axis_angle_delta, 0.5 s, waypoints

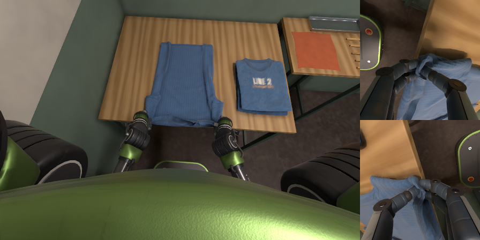R 361 -172 36, 34 0 -94, -92 22 -33, 0, tips 0 -7 142, 12 7 144, -12 8 144. L 363 192 38, 35 0 -94, 92 20 34, 0, tips 0 8 143, 12 -7 145, -12 -6 144. Base. Camera 85 4 834, 35 3 -94, 7 -100 0

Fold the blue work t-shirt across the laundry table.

right position: 0.0 0.0 0.0; gripper: 6.6; thumb: 0.0 -3.5 0.4; index: 0.0 3.4 0.2; middle: 0.0 3.3 0.2
left position: 0.0 0.0 0.0; rotation: 0.96 -0.06 -0.29 0.1; gripper: 6.6; thumb: 0.0 3.5 0.3; index: 0.0 -3.4 0.2; middle: 0.0 -3.5 0.2
base: 0.0 0.0 0.0
